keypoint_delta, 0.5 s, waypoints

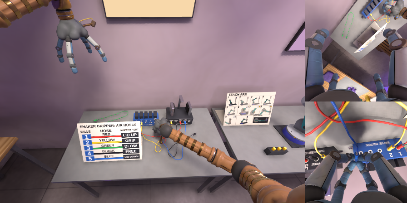R 51 871 633, -12 71 70, -65 -59 49, 12, tips 0 -19 178, 17 3 177, 0 13 176, -13 0 176. L -361 304 631, 0 100 0, 100 0 4, 195, tips 0 110 179, 110 0 179, 0 -110 179, -110 0 179. Base. Camera 962, 0 70 72, 100 0 0

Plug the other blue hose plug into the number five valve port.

R525484511465488507473489499t500503499i497497499m500500500r500500500 L500500500500501500500500500 B500500500
